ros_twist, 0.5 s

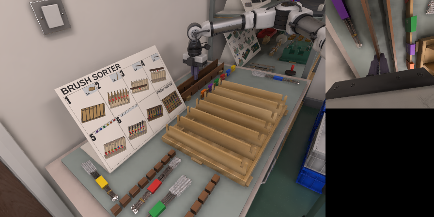R 800 -70 865, 0 0 -100, -100 0 0, 5. Base. Camera 312 673 1308, 58 -57 -58, -75 -65 -10

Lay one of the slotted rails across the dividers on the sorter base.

twist: {linear: {x: -0.019, y: 0.001, z: 0.140}, angular: {x: 0.00, y: 0.00, z: 0.00}}
gripper: {position: 0.000}
cmd_vel: {linear: {x: 0.000, y: 0.000}, angular: {z: 0.000}}
